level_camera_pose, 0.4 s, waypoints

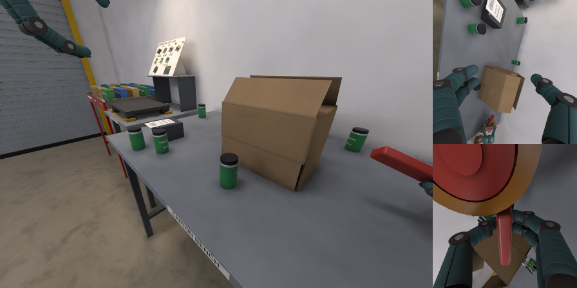R 406 179 216, -4 62 78, -51 66 -55, 16, tips 0 -17 145, 12 16 146, -12 16 146. L -218 -74 321, 36 60 72, 26 -80 54, 86, tips 0 52 146, 12 -51 147, -12 -51 146. Base. Head 0 26. Camera 1070, 0 44 90, 100 0 0
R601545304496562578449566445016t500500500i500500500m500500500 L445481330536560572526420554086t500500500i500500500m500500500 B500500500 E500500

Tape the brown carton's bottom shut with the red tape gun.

R600533296499532595454584472001t500522490i500483494m500484494 L445481330536560571527420554087 E502499
